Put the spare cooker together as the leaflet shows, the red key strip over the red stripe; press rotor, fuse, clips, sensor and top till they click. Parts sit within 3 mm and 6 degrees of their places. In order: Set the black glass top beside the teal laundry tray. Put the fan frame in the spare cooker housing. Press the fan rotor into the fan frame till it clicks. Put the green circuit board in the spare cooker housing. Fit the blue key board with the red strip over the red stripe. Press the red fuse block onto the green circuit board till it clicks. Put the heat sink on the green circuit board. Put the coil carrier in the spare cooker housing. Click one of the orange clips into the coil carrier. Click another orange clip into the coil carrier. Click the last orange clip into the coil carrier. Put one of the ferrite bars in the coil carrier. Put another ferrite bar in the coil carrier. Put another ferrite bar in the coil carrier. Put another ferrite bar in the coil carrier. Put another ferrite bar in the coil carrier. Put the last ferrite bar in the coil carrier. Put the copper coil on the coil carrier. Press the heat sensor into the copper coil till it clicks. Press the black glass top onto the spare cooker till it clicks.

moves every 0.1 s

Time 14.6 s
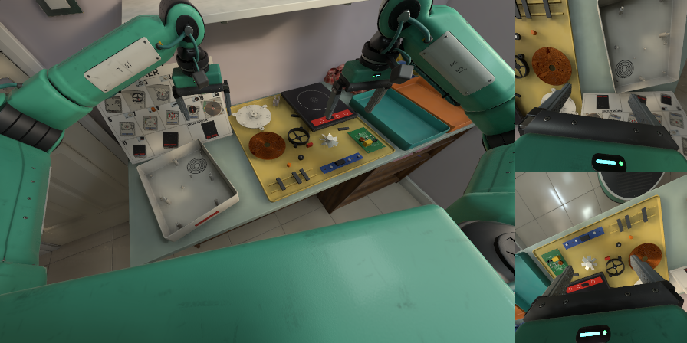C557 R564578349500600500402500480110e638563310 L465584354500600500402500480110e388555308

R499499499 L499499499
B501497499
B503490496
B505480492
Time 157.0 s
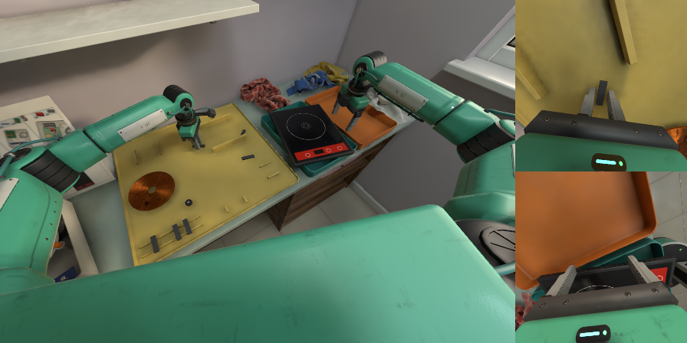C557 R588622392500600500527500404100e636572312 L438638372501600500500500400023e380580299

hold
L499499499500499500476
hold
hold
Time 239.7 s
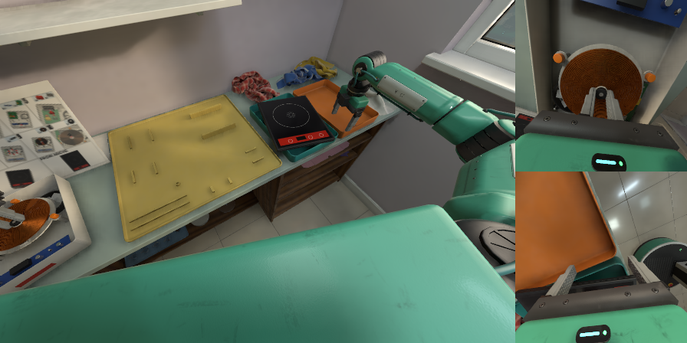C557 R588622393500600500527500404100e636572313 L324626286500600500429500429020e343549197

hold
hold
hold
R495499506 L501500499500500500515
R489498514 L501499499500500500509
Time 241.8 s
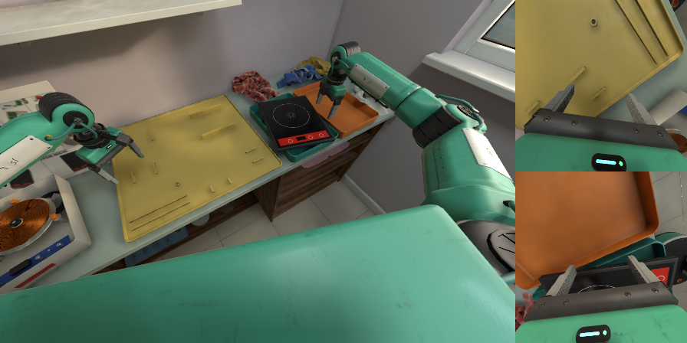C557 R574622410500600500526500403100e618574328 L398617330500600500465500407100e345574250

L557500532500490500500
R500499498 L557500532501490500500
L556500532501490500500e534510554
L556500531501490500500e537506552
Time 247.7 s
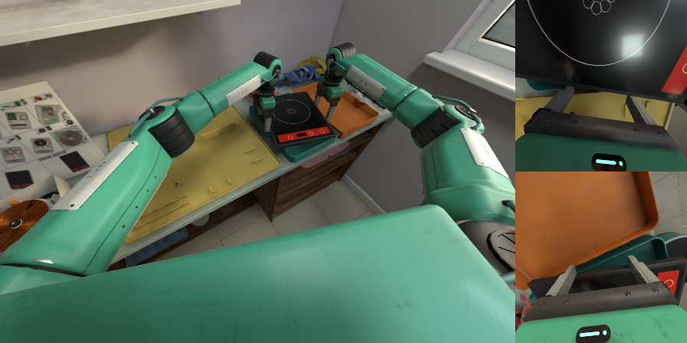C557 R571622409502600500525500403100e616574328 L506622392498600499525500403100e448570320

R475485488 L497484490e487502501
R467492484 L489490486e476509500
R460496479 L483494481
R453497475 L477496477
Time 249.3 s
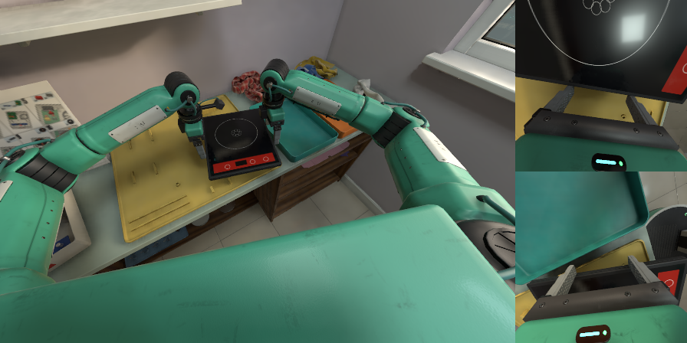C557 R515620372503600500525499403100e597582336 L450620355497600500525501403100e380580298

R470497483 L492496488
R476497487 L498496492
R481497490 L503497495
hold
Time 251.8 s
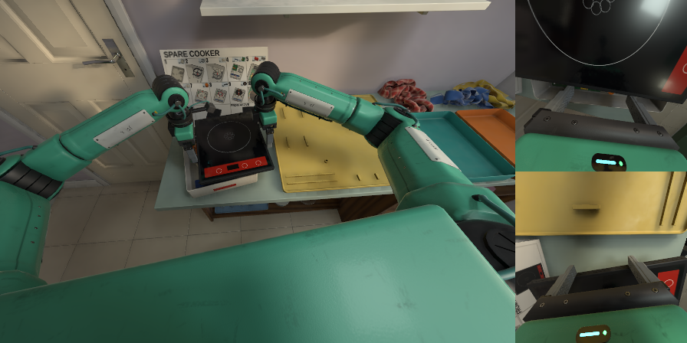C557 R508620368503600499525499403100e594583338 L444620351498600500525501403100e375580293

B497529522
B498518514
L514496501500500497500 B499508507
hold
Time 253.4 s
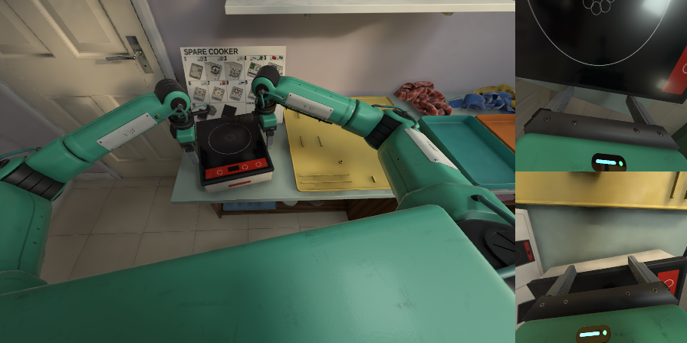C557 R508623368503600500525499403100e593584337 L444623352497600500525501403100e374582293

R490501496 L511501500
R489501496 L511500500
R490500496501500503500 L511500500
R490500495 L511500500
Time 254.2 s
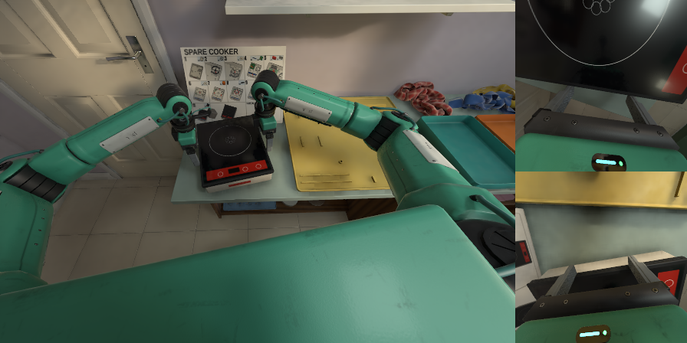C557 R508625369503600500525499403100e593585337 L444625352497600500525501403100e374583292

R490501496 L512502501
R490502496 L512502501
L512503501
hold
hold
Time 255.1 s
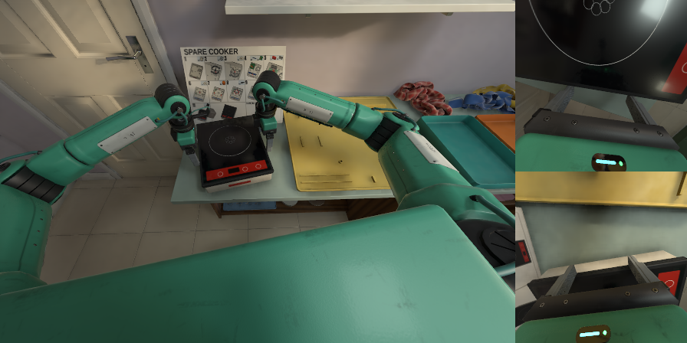C557 R508626369501600500525500403100e594585336 L444625351500600501525501403100e374583292

R503490499 L500490497
R502480499 L500479497
R503464496e503478505 L498464494e495478504
R505453491e507465507 L496452489e489458503
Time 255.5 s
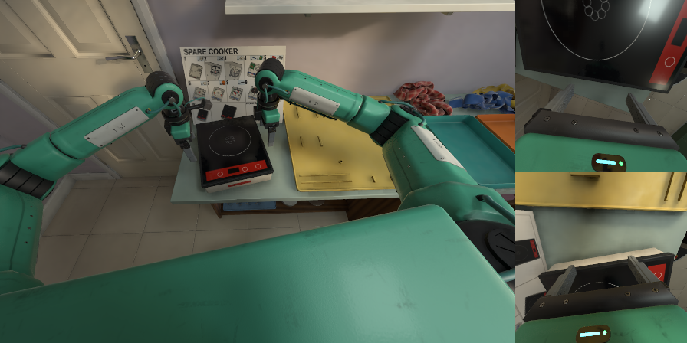C557 R509614367500600501525501403100e595581337 L443614349500600501525501403100e372578292

R508451487e511459505 L494451484e485455498
R509459485e512460502 L493460481e488469495
R507472488e510470501 L494473484e492478494
R504483493e505482500 L496484490e494480496
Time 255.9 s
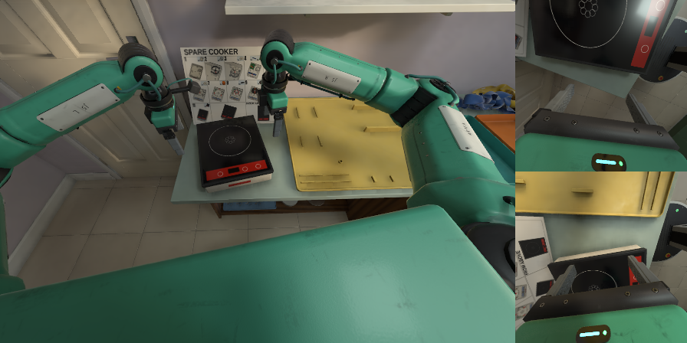C557 R513599363500600501525501403100e600565339 L440599343500600501525501403100e366563290

R502492496e502492500 L499492496e498487499
hold
L500499499
hold
R500499499
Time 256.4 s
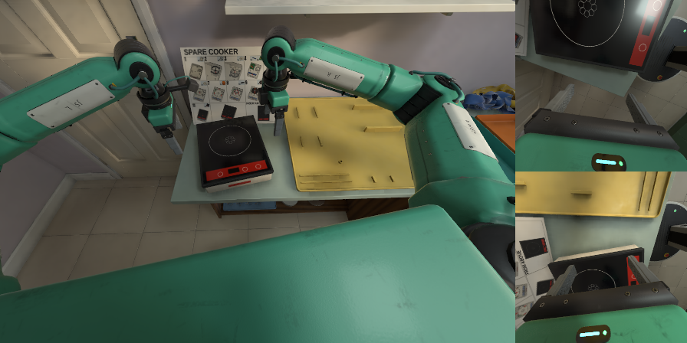C557 R513598362500600500525500403100e601562339 L440598343500600501525501403100e365560289

hold
L501500499
R501500500
hold
hold
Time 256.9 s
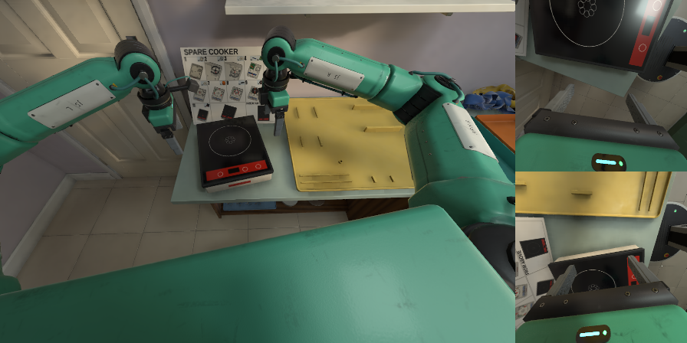C557 R513599362500600500525500403100e601562339 L440598343500600501525500403100e365560289

hold
hold
hold
hold
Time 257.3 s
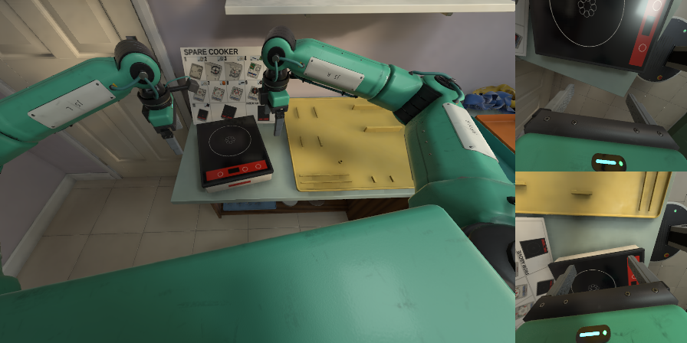C557 R513599362500600500525500403100e601562339 L440598343500600501525500403100e365560289

hold
hold
hold
hold
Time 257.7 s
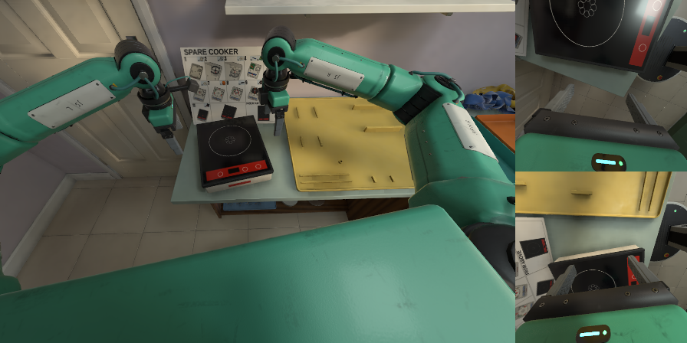C557 R513599362500600500525500403100e601562339 L440598343500600501525500403100e365560289

done
